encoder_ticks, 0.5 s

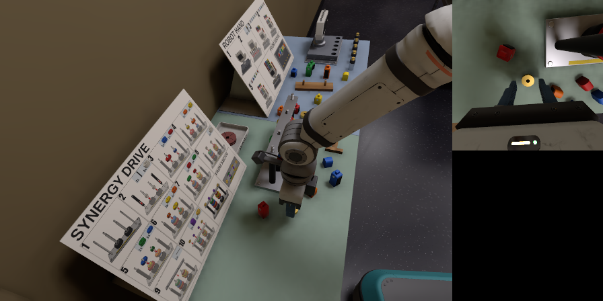R joints 17 37 106 -1 37 0, 560 -154 39, 0 0 -100, -29 -96 1, 46. Torso joints 471. Camera 621 206 638, 15 -66 -73, -99 -9 -12
2241,2473,3254,2042,2466,2049,46,471

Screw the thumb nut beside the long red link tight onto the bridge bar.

2243,2503,3258,2049,2430,2044,46,471
